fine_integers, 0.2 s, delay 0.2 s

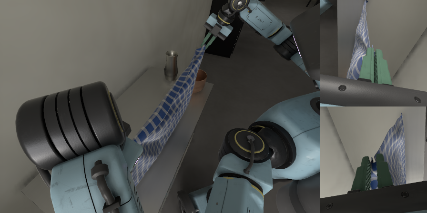R 529 69 435, 29 29 -91, -65 -64 -41, 12. L 93 533 432, 30 0 -95, 67 71 22, 2. Camera -74 482 743, 65 -20 -73, -30 -96 -1
52918,6861,43477,-25318,10526,-2224,1151,9323,53306,43202,10945,26331,1736,237

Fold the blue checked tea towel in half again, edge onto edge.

51081,5163,43209,-25595,10642,-2080,618,7390,52154,43104,10827,26092,1877,169
